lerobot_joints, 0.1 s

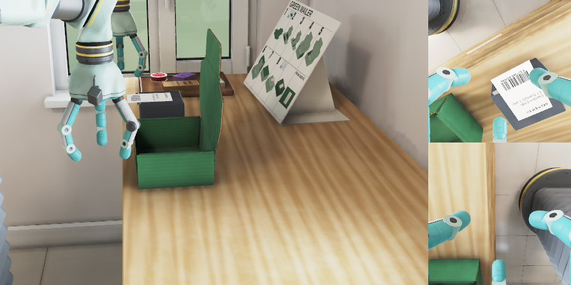R joints 110 48 -112 115 127 -94 -58, 444 -238 951, 0 0 -100, -87 50 0, 74, tips 0 -45 147, 39 23 146, -39 22 147. L joints 93 60 -91 102 -125 111 96, 480 361 935, 0 1 -100, -2 100 1, 74, tips 0 45 146, 39 -22 146, -39 -22 147. Torso joints 335. Base. Camera 495 -1341 1355, 12 93 -34, 99 -13 0
{"right_j1.pos": 109.9, "right_j2.pos": 48.3, "right_j3.pos": -111.5, "right_j4.pos": 115.4, "right_j5.pos": 127.4, "right_j6.pos": -94.0, "right_j7.pos": -58.1, "right_grip.pos": 52, "right_thumb_x.pos": 0.0, "right_thumb_y.pos": -44.5, "right_thumb_z.pos": 146.9, "right_index_x.pos": 38.6, "right_index_y.pos": 22.7, "right_index_z.pos": 146.4, "right_middle_x.pos": -39.5, "right_middle_y.pos": 22.1, "right_middle_z.pos": 146.6, "left_j1.pos": 92.6, "left_j2.pos": 60.4, "left_j3.pos": -90.8, "left_j4.pos": 101.6, "left_j5.pos": -125.0, "left_j6.pos": 111.3, "left_j7.pos": 96.0, "left_grip.pos": 52, "left_thumb_x.pos": 0.0, "left_thumb_y.pos": 45.0, "left_thumb_z.pos": 146.4, "left_index_x.pos": 38.9, "left_index_y.pos": -22.3, "left_index_z.pos": 146.4, "left_middle_x.pos": -39.1, "left_middle_y.pos": -22.5, "left_middle_z.pos": 146.8, "t1.pos": 334.6, "forward.pos": 0.0, "left.pos": 0.0, "turn_left.pos": 0.0}

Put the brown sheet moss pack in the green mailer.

{"right_j1.pos": 110.0, "right_j2.pos": 47.9, "right_j3.pos": -111.5, "right_j4.pos": 115.3, "right_j5.pos": 127.4, "right_j6.pos": -94.0, "right_j7.pos": -57.9, "right_grip.pos": 52, "right_thumb_x.pos": 0.0, "right_thumb_y.pos": -44.6, "right_thumb_z.pos": 147.0, "right_index_x.pos": 38.4, "right_index_y.pos": 22.9, "right_index_z.pos": 146.2, "right_middle_x.pos": -40.0, "right_middle_y.pos": 22.1, "right_middle_z.pos": 146.5, "left_j1.pos": 92.5, "left_j2.pos": 60.5, "left_j3.pos": -90.8, "left_j4.pos": 101.3, "left_j5.pos": -124.9, "left_j6.pos": 111.0, "left_j7.pos": 95.6, "left_grip.pos": 52, "left_thumb_x.pos": 0.0, "left_thumb_y.pos": 45.2, "left_thumb_z.pos": 146.4, "left_index_x.pos": 38.8, "left_index_y.pos": -22.1, "left_index_z.pos": 146.4, "left_middle_x.pos": -38.8, "left_middle_y.pos": -23.2, "left_middle_z.pos": 146.7, "t1.pos": 334.6, "forward.pos": 0.9, "left.pos": 9.7, "turn_left.pos": -0.7}
